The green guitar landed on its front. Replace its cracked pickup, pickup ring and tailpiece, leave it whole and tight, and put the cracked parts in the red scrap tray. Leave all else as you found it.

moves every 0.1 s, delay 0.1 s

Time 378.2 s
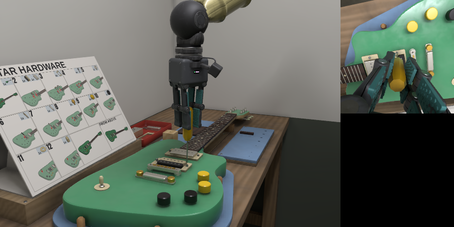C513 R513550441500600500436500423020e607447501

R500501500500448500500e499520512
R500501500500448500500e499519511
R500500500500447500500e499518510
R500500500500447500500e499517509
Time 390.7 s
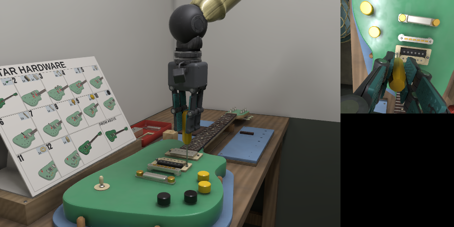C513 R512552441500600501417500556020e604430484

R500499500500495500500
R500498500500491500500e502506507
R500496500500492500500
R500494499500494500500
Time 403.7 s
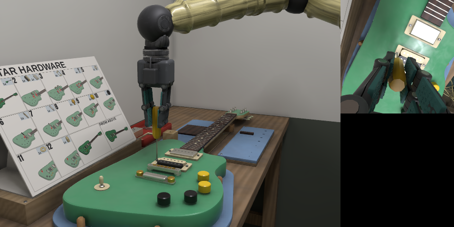C513 R493552450500600500589500454020e596469507

R501501499500551500500e501489496
R501501499500551500500
R500501498500551500500e500488494
R500501498500551500500
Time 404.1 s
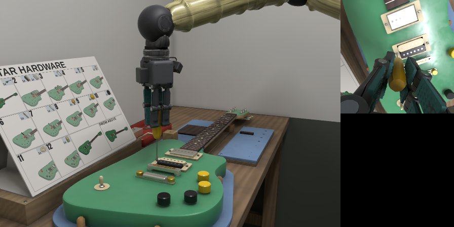C513 R494552450499600500530501405020e596463505

R500500499499551500500e499488493
R500500499499551500500
R500500498500552500500e498486491
R500500498500553500500
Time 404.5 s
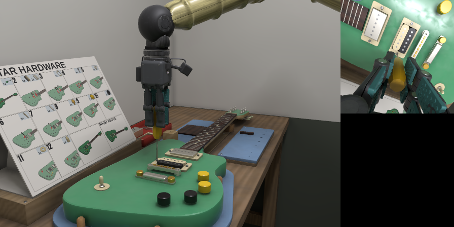C513 R494552450499600500455500411020e596457501

R500500499499553500500e498484488
R499500499499553499500e497484487
R499500499499553499500e496483486
R499500498500554500500e496481484
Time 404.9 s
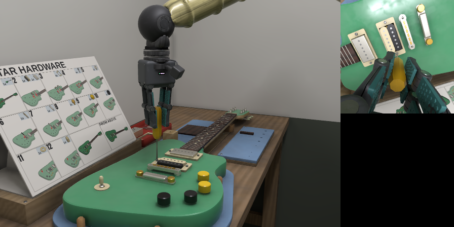C513 R493552450500600500404500471020e595449495

R500500499500555500500
R500500499500555500500e497480481
R500501499500555500500
R500500499500550500500e495481479
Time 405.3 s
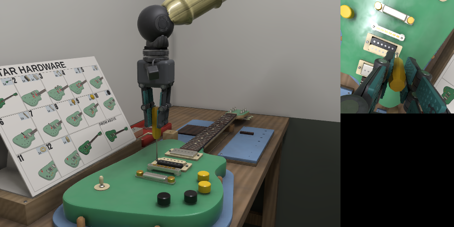C513 R493552450500600500414500552020e594440486

R499497499500527499500
R499494499500499499500
R500494500499472500500e504511513
R501496500499453500500e505519522
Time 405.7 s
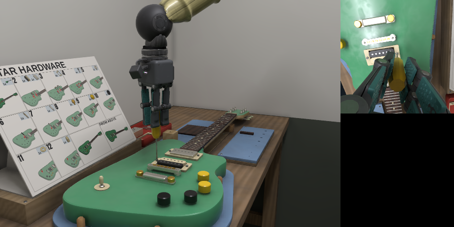C513 R493551449500600500429500571020e594439486

R501498500500446500500e504522522
R500500500500445500500e503522520
R500500499500446500500e502522518
R500499499500447500500
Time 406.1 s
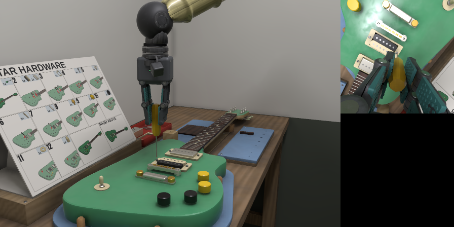C513 R493550449500600500400500497020e596449495

R501500499500447500500e501519514
R501500500500448500500
R501501501500448500500e502518513
R500500501500448500500
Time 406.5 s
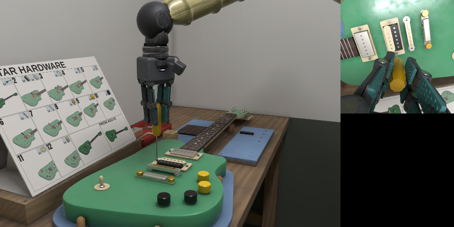C513 R493550449500600500432500426020e596456500

R500500500500447500500e501517510
R500499500500447500500
R500499500500448500500e501516509
R500499500500448500500
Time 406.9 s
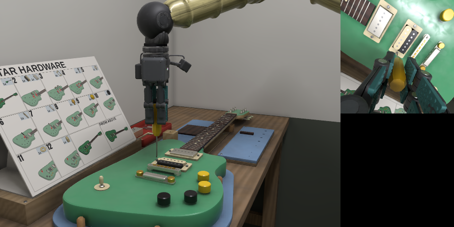C513 R493550450500600500506500400020e597463504

R500501500500447500500e500515507
R499500500500448500500
R500500500500449500500e500513506
R500499500500450500500
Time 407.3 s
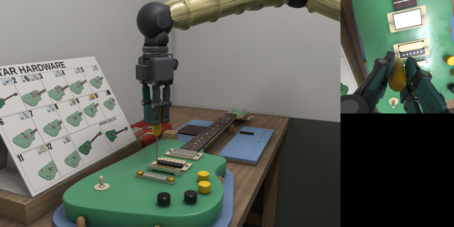C513 R493550450500600500575500434020e597469507

R499500499500450500500e499513505
R499500499500450500500
R499501500500450500500e500512505
R500500500500450501500
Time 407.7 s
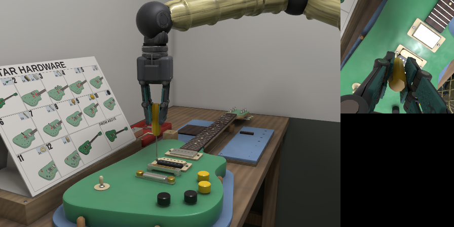C513 R493550450500600500600500504020e596474509

R500500499500450500500e500510504
R500499498500449500500
R499500499500449500500e499510503
R500499498500450500500
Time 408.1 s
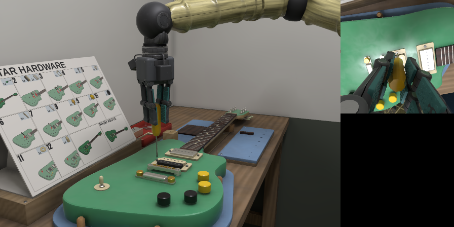C513 R493550450500600500569500573020e596478511

R501500499500460500500e499508502
R500499499500479500500
hold
hold
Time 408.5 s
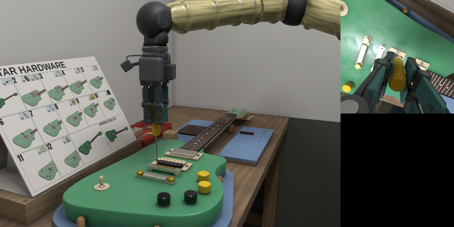C513 R493550450500600500528500596020e596480511

R500501500
R500503500
R500504500
R500504500
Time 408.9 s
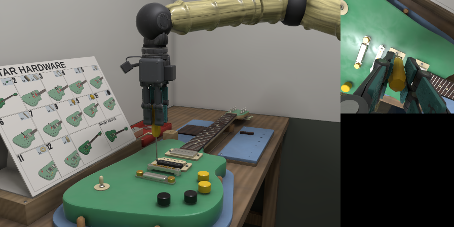C513 R493551450500600500528500596020e596480511

hold
R500501500
hold
hold
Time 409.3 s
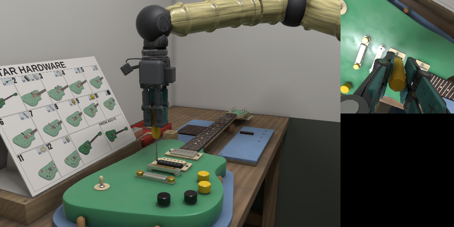C513 R493552450500600499528500596020e596481511

R500500499501521500500e500497499
R500500499501543500500
R501500500500550501500e501492498
R501500500500550501500
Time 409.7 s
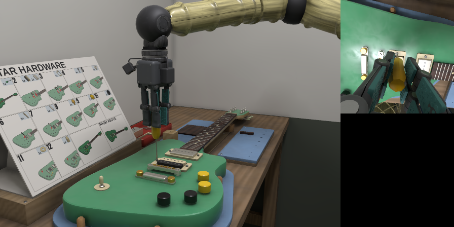C513 R493552450500600500572500570020e596478511

R500500500500550500500e500492497
R500500500500551500500
R500500499501551500500e500490496
R500500499501551500500
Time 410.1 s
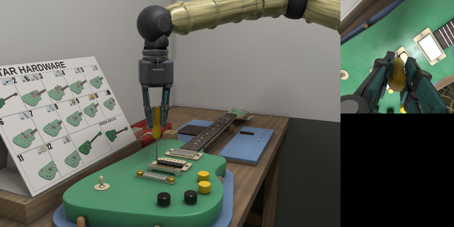C513 R493552450500600500600500500020e596474509

R500500500500551500500e500490496
R500501499500551500500
R501501499500551501500e500490496
R501501499500550501500
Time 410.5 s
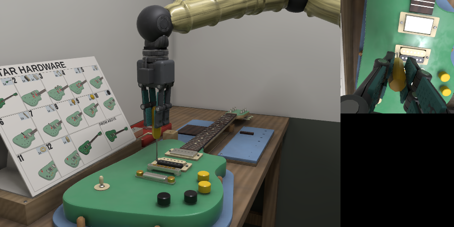C513 R494552450500600500571501430020e596469507

R500500499500550500500e500489495
R499500499500551499500
R500500498500551500500e499488493
R500500498500551501500
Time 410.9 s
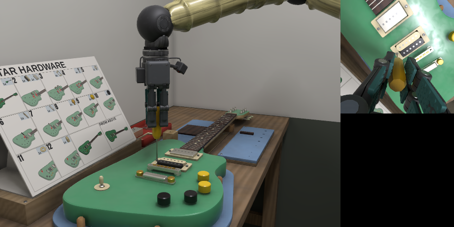C513 R494552450500600501493501400020e596464504

R500500498500552501500e499486492
R499500499499553500500
R499500498500553500500e498485490
R499500498500553500500
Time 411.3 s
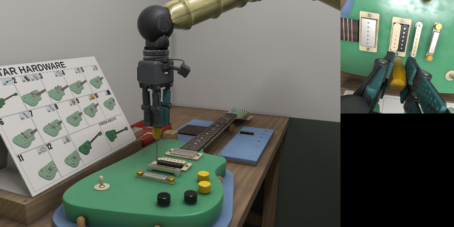C513 R493552450500600501430501429020e596457500

R499500498500552500500e499483489
R500500499499553501500
R499500498500553501500e499482487
R498500499500553500500
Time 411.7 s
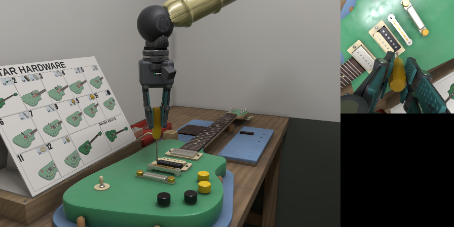C513 R493552449500600501400500501020e595449495

R498500500499553500500e497482483
R499500499500554501500e498481483
R500499500500551501500
R500495500500529501500
